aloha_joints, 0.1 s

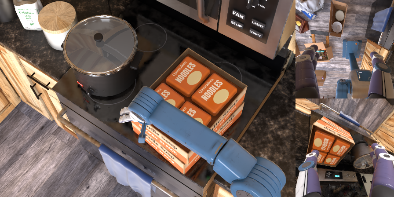R joints 168 8 78 -19 -75 -29, 566 -328 1311, 23 -21 -95, 86 49 11, 126, tips 0 -75 146, 12 74 147, -12 74 147. L joints 154 0 42 0 -111 90, 551 225 1384, 0 0 -100, 0 -100 0, 126, tips 0 75 145, 12 -74 147, -12 -74 147. Torso joints 742. Camera 167 85 2458, 33 -36 -87, -81 -59 -7
[2.690, 0.000, 0.735, 0.000, -1.940, 1.571, 1.00, 0.000, 0.075, 0.145, 0.012, -0.074, 0.147, -0.012, -0.074, 0.147, 2.937, 0.132, 1.356, -0.335, -1.318, -0.501, 1.00, 0.000, -0.075, 0.146, 0.012, 0.074, 0.147, -0.012, 0.074, 0.147, 0.742]

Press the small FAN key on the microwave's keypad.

[2.690, 0.000, 0.734, 0.000, -1.941, 1.571, 1.00, 0.000, 0.075, 0.145, 0.012, -0.074, 0.147, -0.012, -0.074, 0.147, 2.911, 0.142, 1.270, -0.543, -1.430, -0.836, 1.00, 0.000, -0.075, 0.146, 0.012, 0.074, 0.147, -0.012, 0.074, 0.147, 0.742]
